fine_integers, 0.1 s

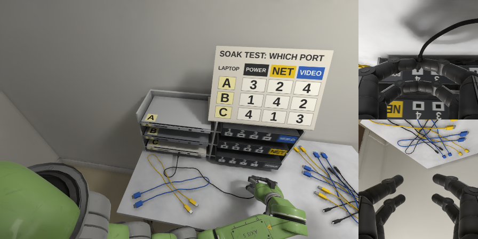R 498 -521 1110, 70 -26 -66, 34 94 0, 45, tips 18 -30 146, 18 31 146, -18 31 146, -18 -31 147. L 555 -141 866, 75 17 -64, -21 98 0, 5, tips 18 11 132, 18 -10 130, -18 -5 129, -18 5 130. Base. Head 25 41. Camera 109 32 1523, 68 32 -66, 42 -91 0
49820,-52051,110971,3954,22696,-1832,4478,1838,-3020,14640,1842,3057,14650,-1842,3063,14645,-1843,-3057,14677,55481,-14142,86551,-2427,22492,1195,470,1823,1064,13154,1842,-1006,13026,-1842,-482,12931,-1842,545,12964,0,0,0,4332,7215

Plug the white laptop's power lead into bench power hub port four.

49859,-51988,110966,3946,22700,-1823,4467,1837,-2979,14673,1842,3042,14649,-1842,3077,14619,-1842,-3017,14721,58646,-13670,84969,-3013,22251,1452,0,1833,-337,12205,1842,972,11685,-1842,1324,11696,-1842,-1343,11643,-4,-1,0,4332,7215
